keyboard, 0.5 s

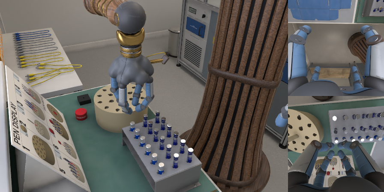R -33 483 669, 0 100 1, -39 1 -92, 23, tips 0 -21 178, 21 0 179, 0 21 179, -21 0 178. L 396 334 381, 0 100 0, -95 0 32, 195, tips 0 110 179, 110 0 179, 0 -110 179, -110 0 179. Camera 1482, 1 56 83, 100 -1 0

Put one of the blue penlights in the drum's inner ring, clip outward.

R> f20 s1 q2 x1
